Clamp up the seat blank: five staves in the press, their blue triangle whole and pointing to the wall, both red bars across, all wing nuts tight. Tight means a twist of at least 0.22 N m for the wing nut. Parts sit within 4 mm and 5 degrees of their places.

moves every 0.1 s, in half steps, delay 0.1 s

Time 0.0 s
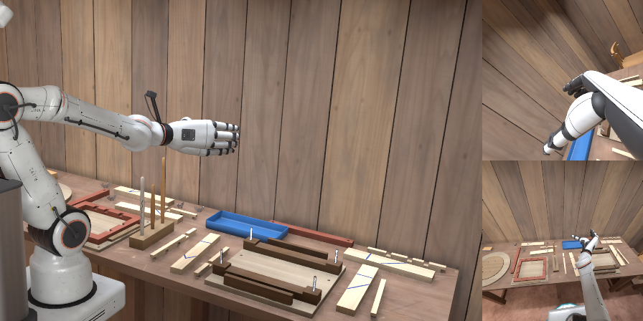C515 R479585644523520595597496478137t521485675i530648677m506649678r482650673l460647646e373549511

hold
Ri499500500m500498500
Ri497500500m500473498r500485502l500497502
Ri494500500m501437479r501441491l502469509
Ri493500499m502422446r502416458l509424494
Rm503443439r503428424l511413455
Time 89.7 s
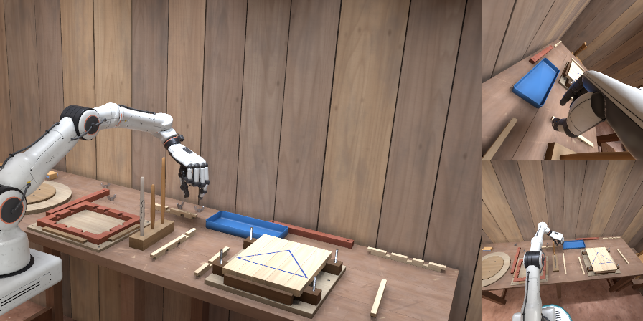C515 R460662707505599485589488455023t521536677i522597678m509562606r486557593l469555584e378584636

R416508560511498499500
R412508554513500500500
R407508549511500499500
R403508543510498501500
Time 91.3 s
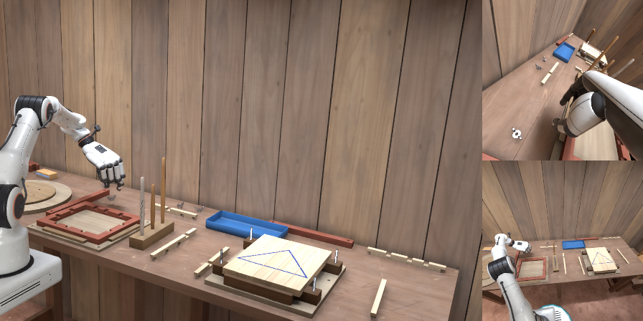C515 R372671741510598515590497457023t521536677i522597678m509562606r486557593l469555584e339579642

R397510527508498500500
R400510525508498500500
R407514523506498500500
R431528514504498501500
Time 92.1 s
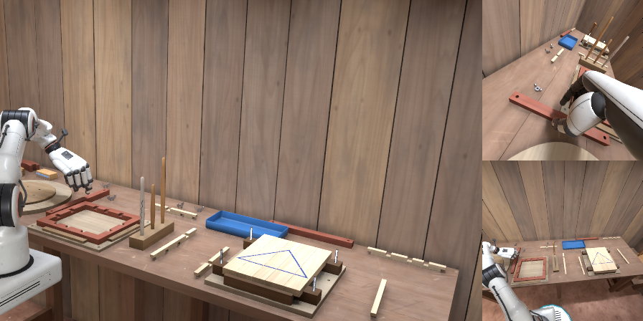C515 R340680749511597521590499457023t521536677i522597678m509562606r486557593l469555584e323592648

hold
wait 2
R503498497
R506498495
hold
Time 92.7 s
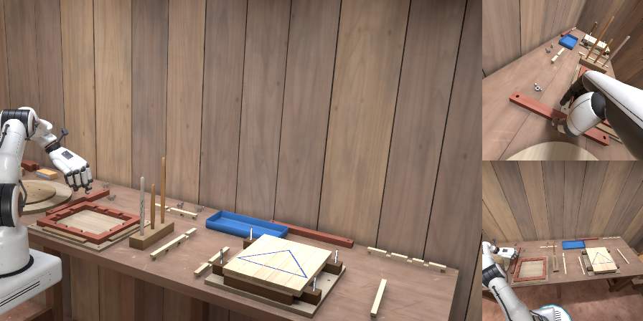C515 R341679749510597521591500457023t521536677i522597678m509562606r486557593l469555584e324591648

R503496497
hold
hold
R502516501502502501500
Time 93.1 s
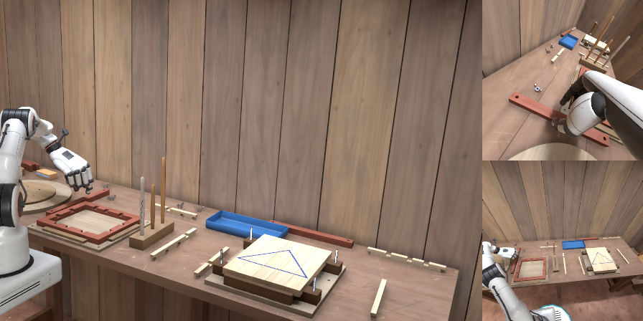C515 R341679749510597521591500457023t521536677i522597678m509562606r486557593l469555584e324591648

R505534504
R506544502
R503536499
R501526496
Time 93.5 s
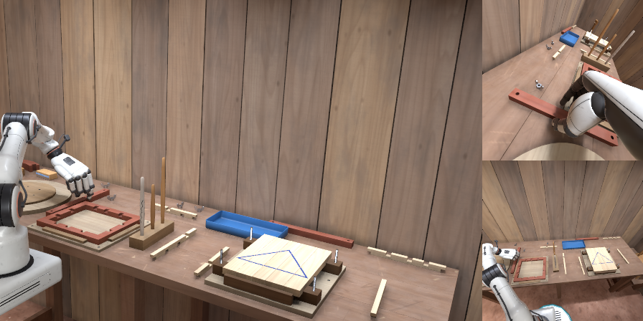C515 R342688750510597522590500457023t521536677i522597678m509562606r486557593l469555584e324595650

R501520498
R501510498
hold
hold
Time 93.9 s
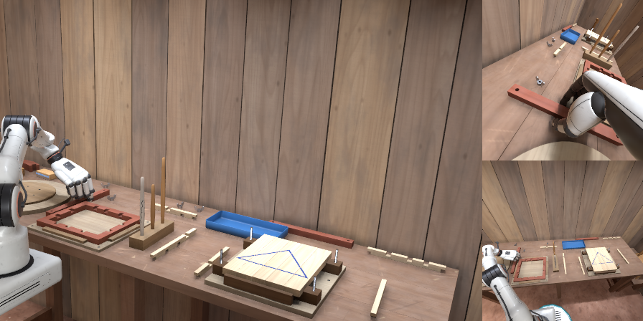C515 R342691750510597522590500457023t521536677i522597678m509562606r486557593l469555584e324597650

hold
Rt500506500i500496500
Rt500508500i500494500
Ri500494500
Rt500506499i500493499
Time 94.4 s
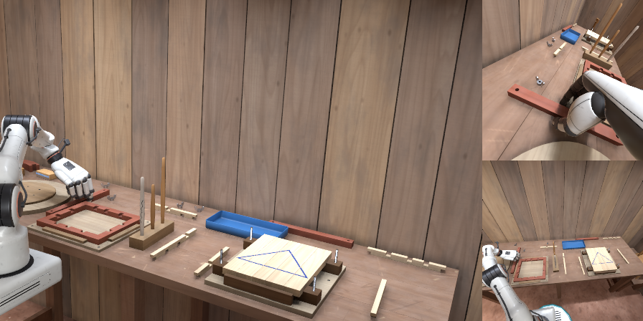C515 R342691750510597522590500457015t521541677i522593679m509562606r486557593l469555584e324597650

Rt500501499i500493499
Rt500507498i500493498m500500499
Rt502520494i503481494m500500496r500500497l501501497
Rt503534489i505471489m500499495r500500496l501501496
Rt504537487i506468487m500500495r500500496
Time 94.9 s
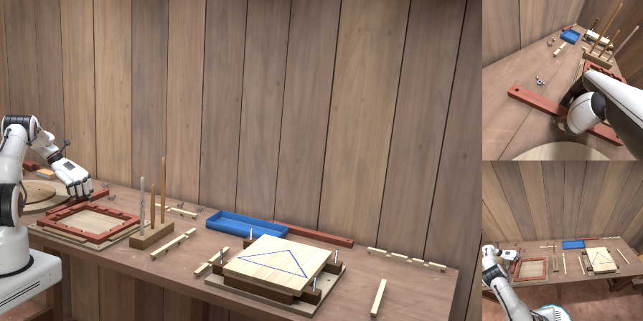C515 R342691750510597522590500457012t521542677i522589678m509562604r486558593l469556584e324597650

Ri506468487m500500495r500500496l501501496
Ri505467487m500500496r500500496
Rt503534487m500500496r500501496l501501497
Rm500500496r500501496l500501497
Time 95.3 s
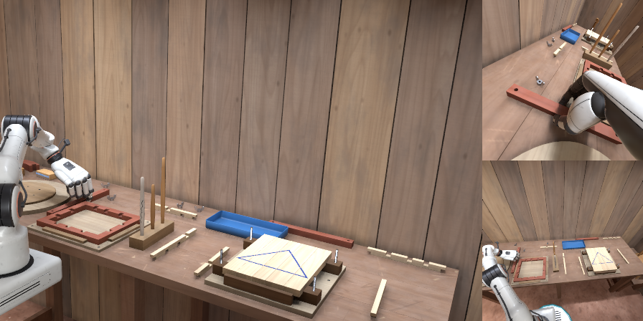C515 R342691750510597522590500457010t522544677i523589678m509562598r486558587l470557579e324597650

R501494498
R503480499m500500496r499501496l500501497
R503460499m500500496r499501496l500501497
R503436499
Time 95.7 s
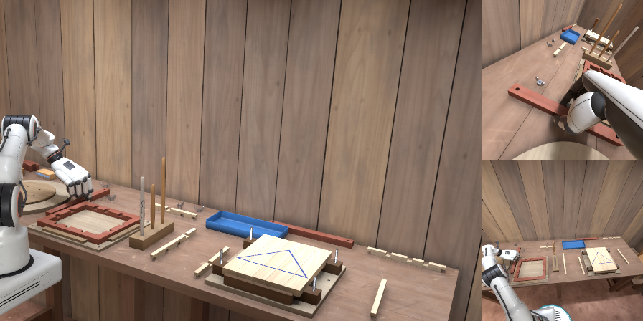C515 R342688750510597522590500457010t521545676i522589678m509562593r486559583l469559575e324595649

R501418496m500501497r500502498l500501498
R501412496
R501414498
R501422498
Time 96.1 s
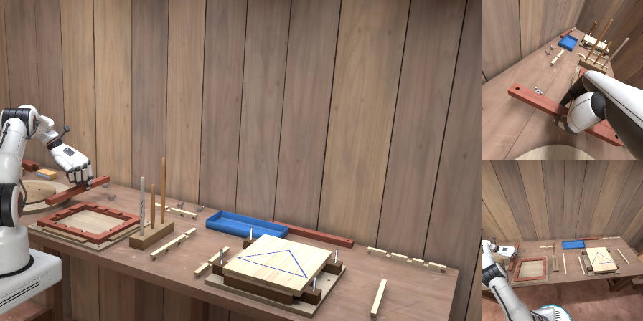C515 R342671750510597522590501457010t521545676i522589678m509563589r486560580l469560572e324589646

R503436497
R503460497
hold
hold
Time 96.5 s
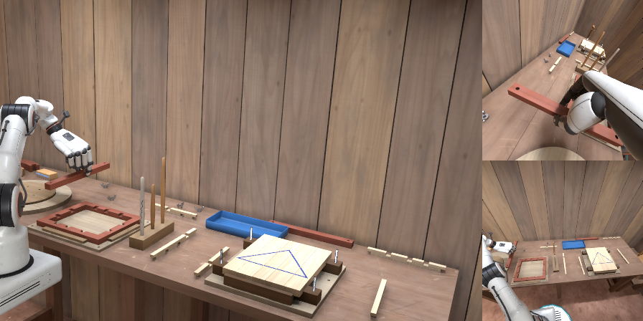C515 R342660750510597522590501457010t521545676i522589678m509563589r486560580l469560572e325587645

hold
R515480479500492500500
R531464460500484500500
R546446445502478501500
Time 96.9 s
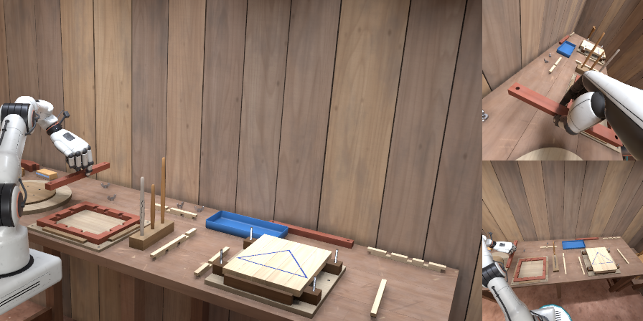C515 R343660749510597522591500459010t521545676i522589678m509563589r486560580l469560572e325584644

R551442438500474500500
R555438438498470499500
R555438438497468501500
R557436438498468499500
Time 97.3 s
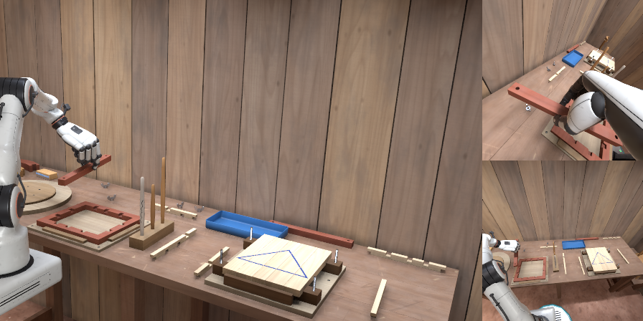C515 R355647736504597524598501481010t521545676i522589678m509563589r486560580l469560572e334557620

R557436438498466499500
R558436441498466499500
R556436440498466499500
R554438439498466499500
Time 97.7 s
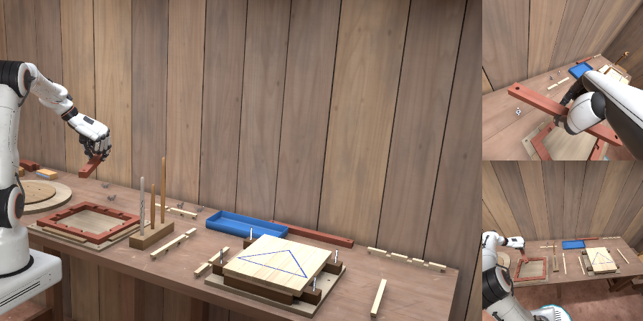C515 R366635725498597524600501505010t521545676i522589678m509563589r486560580l469560572e339548603

R553440439498468499500
R554440439499468497500
R555440438501466498500
R555438438500466500500
